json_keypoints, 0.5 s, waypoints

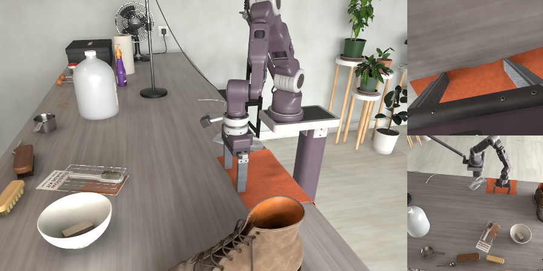R 384 254 14, -2 0 -100, 0 -100 0, 110. Camera 631 966 510, -19 -88 -44, -98 22 0
{"arm": {"points": [385.6, 254.1, 133.7, 383.8, 319.0, 13.6, 383.8, 189.2, 13.7]}}

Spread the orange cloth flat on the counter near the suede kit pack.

{"arm": {"points": [473.0, 256.3, 130.7, 472.1, 321.4, 10.8, 472.1, 191.7, 10.5]}}
